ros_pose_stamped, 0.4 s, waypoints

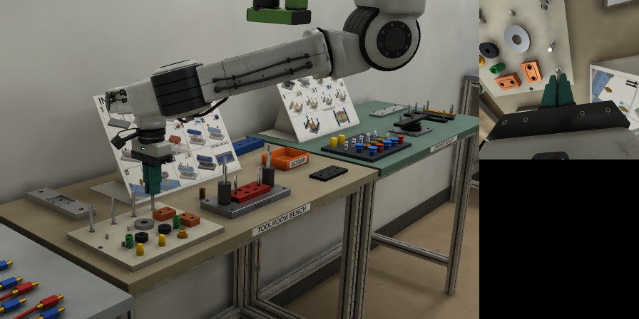R 853 102 69, 0 0 -100, 100 -1 0, 7. Base. Camera -195 997 570, 62 -72 -30, -75 -66 2
pose: {position: {x: 0.8525, y: 0.1020, z: 0.0690}, orientation: {x: -0.710, y: -0.705, z: 0.000, w: 0.000}}
gripper: {position: 0.0072}
base: {forward: 0.0000, left: 0.0000, turn_left: 0.000}

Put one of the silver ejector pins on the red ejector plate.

pose: {position: {x: 0.8523, y: 0.1016, z: 0.0850}, orientation: {x: -0.710, y: -0.705, z: 0.000, w: 0.000}}
gripper: {position: 0.0000}
